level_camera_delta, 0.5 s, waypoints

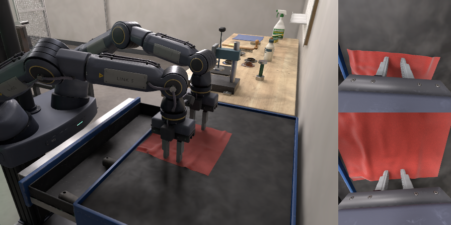R 16 451 601, 0 100 0, 89 0 -45, 30. L 106 451 777, 0 100 0, 89 0 -45, 30. Camera 572, 1 46 89, 100 -1 0

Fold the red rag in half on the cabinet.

R500504499500500500480 L500504500500500500480
